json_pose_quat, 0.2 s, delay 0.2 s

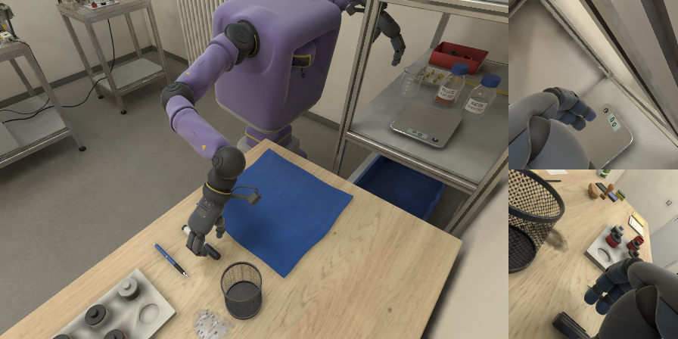R 434 -736 955, -1 0 -100, 0 -100 0, 39, tips 17 13 105, 26 67 106, 7 67 106. L 469 -47 1176, 0 0 -100, -100 0 0, 83, tips 17 11 104, 26 -92 107, 7 -92 107. Camera 771 -931 1553, -49 52 -70, 74 67 -3
{"right": {"position": [0.434, -0.736, 0.955], "rotation": [0.000, 1.000, -0.001, -0.006], "gripper": 0.039, "thumb": [0.017, 0.013, 0.105], "index": [0.026, 0.067, 0.106], "middle": [0.007, 0.067, 0.106]}, "left": {"position": [0.469, -0.047, 1.176], "rotation": [0.000, 0.708, -0.707, -0.001], "gripper": 0.083, "thumb": [0.017, 0.011, 0.104], "index": [0.026, -0.092, 0.107], "middle": [0.007, -0.092, 0.107]}}

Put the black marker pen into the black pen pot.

{"right": {"position": [0.434, -0.739, 0.926], "rotation": [0.002, 1.000, -0.001, -0.011]}, "left": {"position": [0.469, -0.047, 1.175]}}
